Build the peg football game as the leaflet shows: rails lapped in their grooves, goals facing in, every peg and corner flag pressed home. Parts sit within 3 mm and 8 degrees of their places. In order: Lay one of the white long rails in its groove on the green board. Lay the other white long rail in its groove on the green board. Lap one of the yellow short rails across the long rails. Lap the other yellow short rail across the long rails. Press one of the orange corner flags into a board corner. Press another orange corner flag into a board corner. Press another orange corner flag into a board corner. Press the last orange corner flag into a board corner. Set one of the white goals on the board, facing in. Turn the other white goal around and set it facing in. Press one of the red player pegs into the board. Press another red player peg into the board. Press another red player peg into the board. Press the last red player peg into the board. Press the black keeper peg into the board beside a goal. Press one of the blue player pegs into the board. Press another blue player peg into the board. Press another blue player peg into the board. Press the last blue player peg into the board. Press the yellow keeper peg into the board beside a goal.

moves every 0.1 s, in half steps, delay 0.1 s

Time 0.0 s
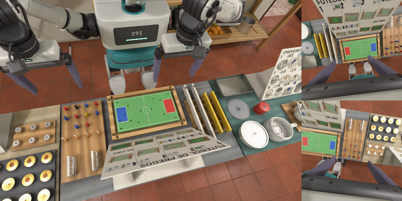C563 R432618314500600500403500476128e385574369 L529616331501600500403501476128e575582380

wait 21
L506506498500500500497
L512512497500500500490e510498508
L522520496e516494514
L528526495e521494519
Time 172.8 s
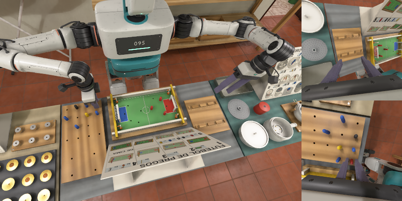C563 R444687333500600500475500597025e370616345 L598657344468594491409467477076e626624418

hold
R500500500500500500475
hold
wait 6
R500490500
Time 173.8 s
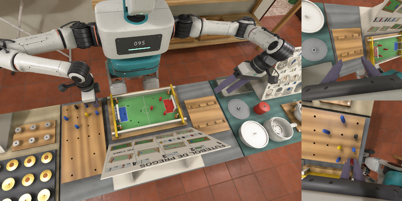C563 R444687333500600500475500597012e370616345 L598657344468594492409467477076e626624418

R500478500
R500462500
R502448499
R506432498
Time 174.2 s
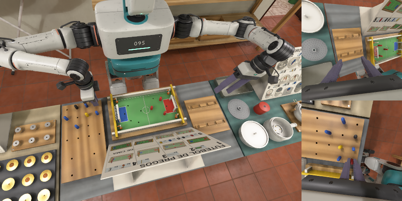C563 R444682334500600500475500597012e369615345 L598657344468594492409467477076e626624418

R513426495
R544446485e545450466
R575474472
R592492466
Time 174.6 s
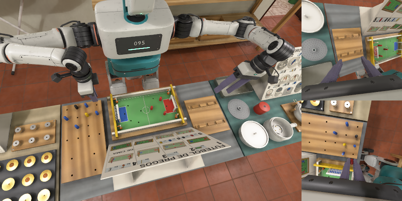C563 R448668332500600500475500597012e374607342 L598656344468594491409467477076e626624418

R596500465
R594502465e589472454
R594500463
R596498463
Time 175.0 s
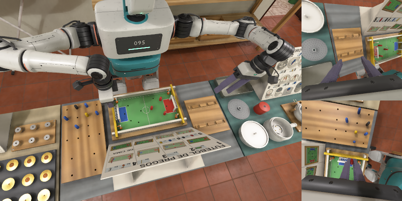C563 R471667323499600501475499597012e399598327 L598657344468594492409467477076e626624418

R596500463
R594502465
R590506466
R568532474e564508485
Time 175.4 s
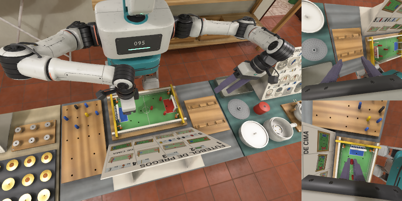C563 R491667315499600501475499597012e419597320 L598657344468594491409467477076e626624418

R541558483
R516564490
R503556495
R499540498
